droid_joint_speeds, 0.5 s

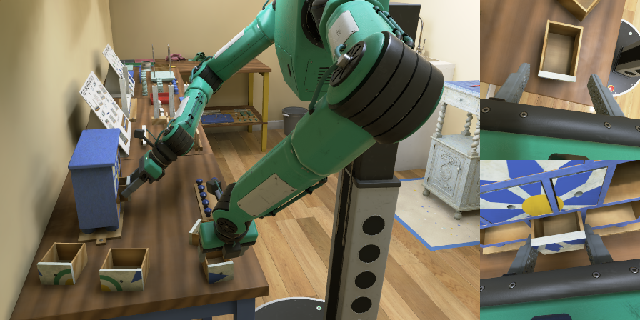R joints 48 25 -93 97 -2 -66 -91, 587 -32 73, 74 10 -66, 13 -99 0, 58. L joints 66 80 -123 120 -95 18 -51, 321 319 80, 12 -54 -84, -98 -22 0, 79. Torso joints 857. Base. Camera 343 1092 625, -7 -92 -39, -100 7 1

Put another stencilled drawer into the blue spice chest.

[-0.01, 0.01, 0.00, 0.01, -0.01, 0.01, 0.01, 0.34, 0.00, 0.00, 0.00, 0.00, 0.00, 0.00, 0.00, 0.28, 0.000, 0.000, 0.000, 0.000]
